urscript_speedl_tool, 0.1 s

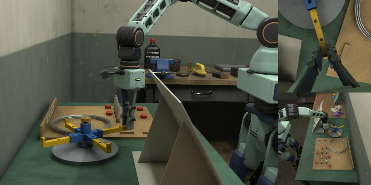R -25 327 1048, 0 100 0, -59 0 81, 13. Base. Camera 1249, 1 21 98, 100 -4 0

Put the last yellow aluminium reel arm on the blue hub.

speedl(in_tool([0.018, 0.000, 0.001, 0.00, 0.00, 0.00]), a=5)
rq_move(242)
set_base([0.000, 0.000, 0.00])
